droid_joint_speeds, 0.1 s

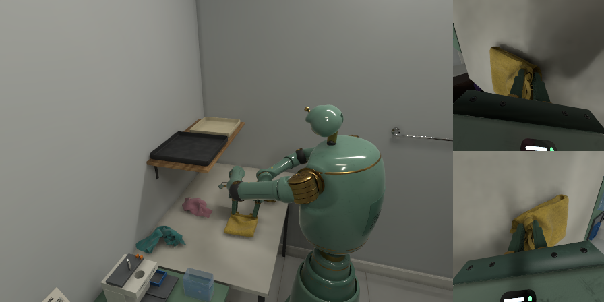R joints 69 11 -90 91 -121 64 -145, 391 117 40, -12 54 -83, -37 76 54, 18. L joints 77 12 -89 63 126 -142 -48, 492 170 40, -30 46 -84, 32 -78 -54, 19. Torso joints 304. Base. Camera -336 1103 1010, 62 -66 -43, -74 -67 -3

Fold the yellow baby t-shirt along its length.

[0.07, 0.13, 0.03, 0.14, 0.06, 0.05, -0.01, 0.84, 0.09, -0.18, -0.02, -0.21, 0.11, -0.05, 0.00, 0.83, 0.000, 0.000, 0.000, 0.00]
